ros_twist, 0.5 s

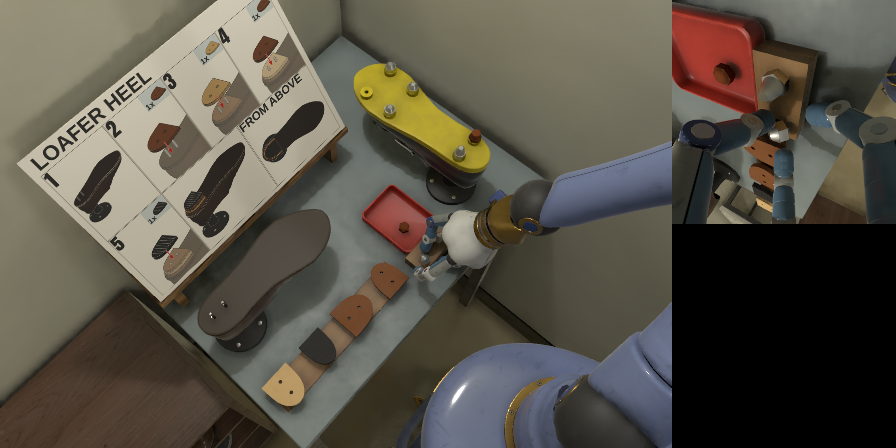R 370 -107 38, 40 28 -88, -86 44 -25, 35, tips 0 -17 146, 25 14 147, -27 16 148. Base. Camera 206 227 1008, 30 -26 -92, -74 -68 -5

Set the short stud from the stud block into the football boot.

twist: {linear: {x: -0.003, y: -0.001, z: 0.021}, angular: {x: -0.07, y: 0.18, z: -0.08}}
gripper: {position: 0.035}
thumb: {thumb_x: 0.000, thumb_y: 0.000, thumb_z: 0.000}
index: {index_x: 0.000, index_y: 0.000, index_z: 0.000}
middle: {middle_x: 0.003, middle_y: -0.001, middle_z: -0.004}
cmd_vel: {linear: {x: 0.000, y: 0.000}, angular: {z: 0.000}}
